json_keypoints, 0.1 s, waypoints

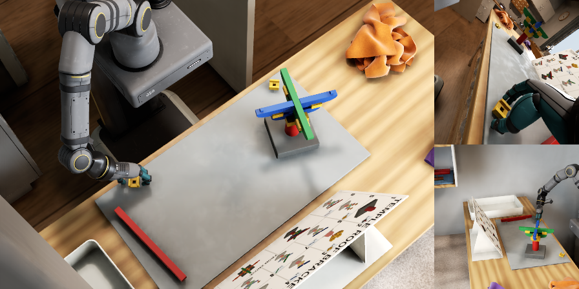R 364 -233 865, 0 0 -100, 58 82 0, 42, tips 13 12 105, 18 67 106, 4 66 105. Camera 1000 -398 2268, -37 26 -89, 62 78 -3
{"arm": {"points": [364.0, -233.7, 984.8, 346.3, -258.6, 864.7, 381.7, -208.1, 864.9], "thumb": [12.6, 12.2, 104.7], "index": [18.0, 66.7, 105.5], "middle": [3.9, 66.3, 105.3]}}

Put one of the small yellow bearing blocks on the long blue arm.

{"arm": {"points": [363.5, -233.5, 984.9, 353.3, -248.7, 864.8, 374.8, -217.7, 865.0], "thumb": [14.6, 27.2, 104.7], "index": [18.0, 57.2, 106.5], "middle": [3.4, 54.8, 105.8]}}
